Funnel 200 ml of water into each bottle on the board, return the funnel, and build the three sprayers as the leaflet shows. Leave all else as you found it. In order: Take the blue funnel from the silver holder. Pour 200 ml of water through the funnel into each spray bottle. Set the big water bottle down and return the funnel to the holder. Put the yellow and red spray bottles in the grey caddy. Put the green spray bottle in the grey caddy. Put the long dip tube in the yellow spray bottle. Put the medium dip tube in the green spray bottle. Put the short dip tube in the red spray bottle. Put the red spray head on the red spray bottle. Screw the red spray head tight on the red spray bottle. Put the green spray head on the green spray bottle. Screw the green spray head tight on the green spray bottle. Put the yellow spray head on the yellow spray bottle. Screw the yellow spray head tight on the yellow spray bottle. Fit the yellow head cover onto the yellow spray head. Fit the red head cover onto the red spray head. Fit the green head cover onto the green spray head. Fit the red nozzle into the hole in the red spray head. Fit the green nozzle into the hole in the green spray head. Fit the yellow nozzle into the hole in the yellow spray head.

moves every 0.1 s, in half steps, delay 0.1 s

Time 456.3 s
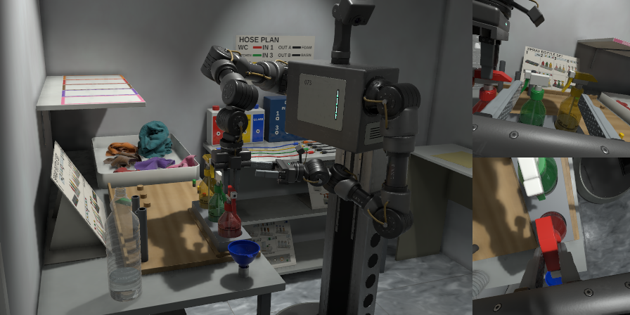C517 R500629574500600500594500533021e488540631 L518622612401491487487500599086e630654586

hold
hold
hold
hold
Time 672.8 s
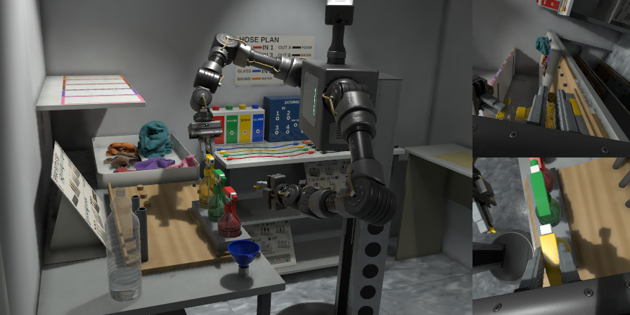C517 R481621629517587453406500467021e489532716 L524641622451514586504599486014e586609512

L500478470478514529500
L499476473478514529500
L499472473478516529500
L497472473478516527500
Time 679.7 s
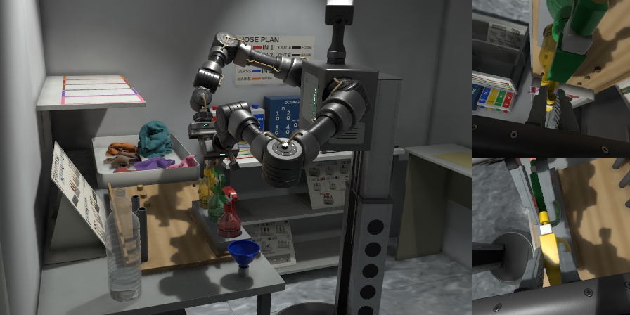C517 R481621629517587453406500467021e489531716 L485621617477571567406500467014e533589522

hold
hold
hold
hold
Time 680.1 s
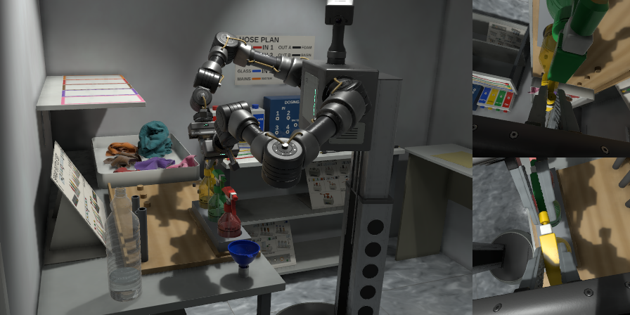C517 R481621629517587453406500467021e489531716 L485621617476571567406500467014e533589522

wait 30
L500502500
L499502503
R500500500
hold
R501500497 L498502505
hold
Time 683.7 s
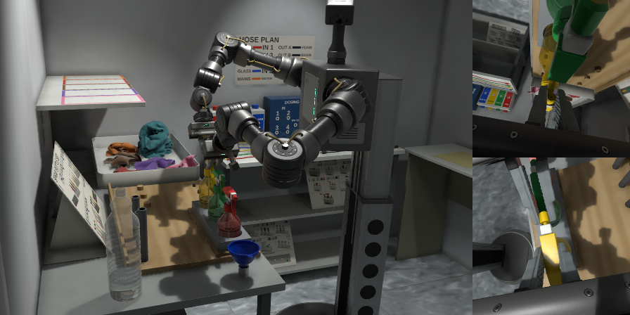C517 R481621629517587453406500467021e489531716 L485621617476570567406500467014e533589522

L498502507
R501500496
L497502510
R502500495
L496502512
R504500492
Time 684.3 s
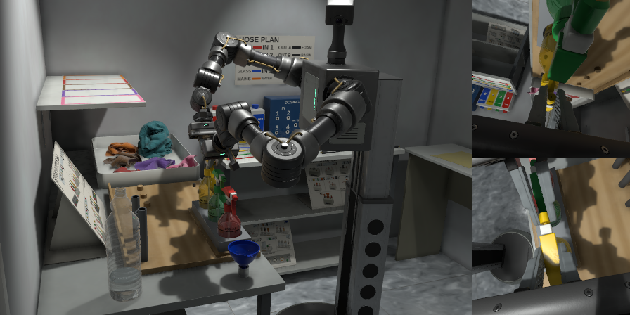C517 R481621629517587453406500467021e489531716 L485621618476571567406500467014e532589522

L496502512
L497502510
R504500492 L497502510
L496502512
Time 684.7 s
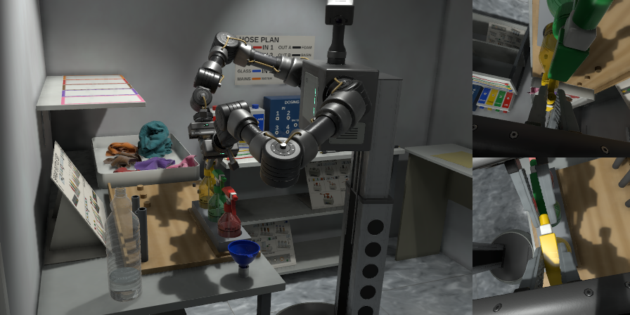C517 R481621629517587453406500467021e490531715 L484621618477571566406500467014e532589523

R503500490
L496502514
L496502514
hold
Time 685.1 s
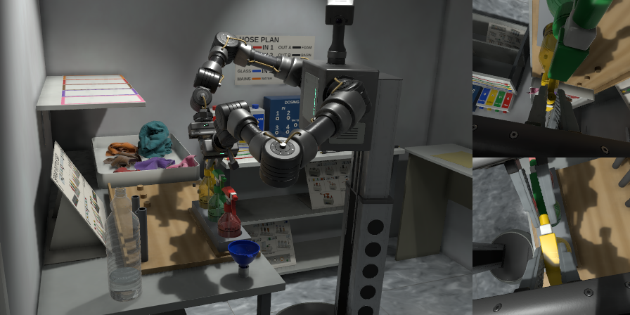C517 R481621629517587454406501467021e489531715 L484621618476571566406500466014e531589523

hold
hold
hold
hold
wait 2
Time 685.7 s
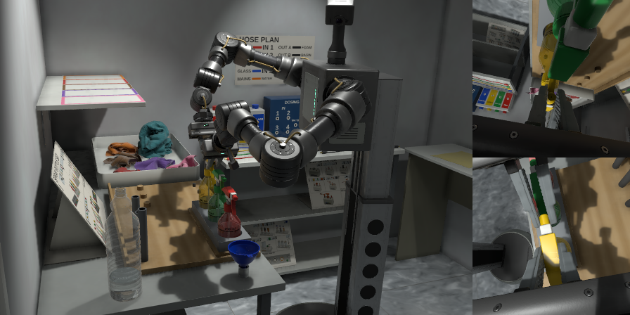C517 R481621629517587454406501467021e489531715 L484621618476571566406500466014e531589523

hold
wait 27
L498502511
R504500492 L497502510
R502500493 L498502507
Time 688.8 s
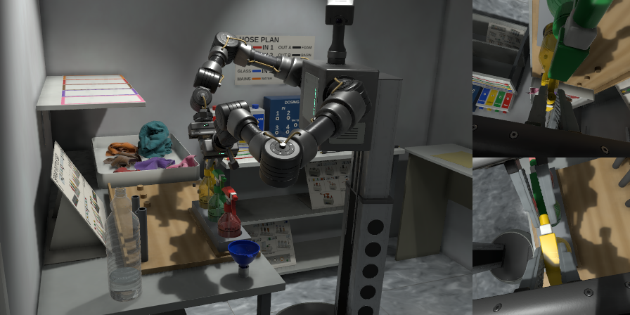C517 R481621629517587454406501467021e490531715 L484621618476571566406500466014e531589523

R501500496
R501500497 L499502503
R500500500 L500502500
L501502497
